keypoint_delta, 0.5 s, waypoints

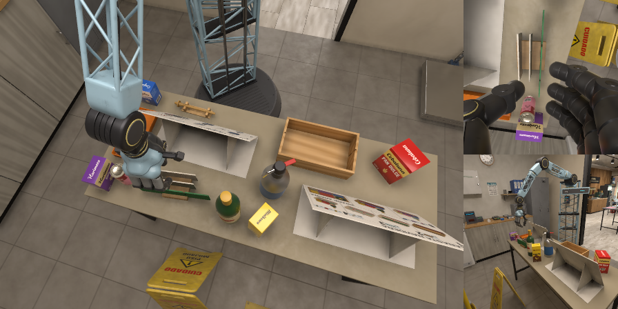R -238 712 245, 0 100 0, -15 0 -99, 30, tips 0 -34 176, 30 19 178, 0 19 178, -30 19 178. Camera 1003, -4 92 38, 100 4 0

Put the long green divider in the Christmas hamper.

R499500501499500484504500514t500511500i500497500m500497500r500497500
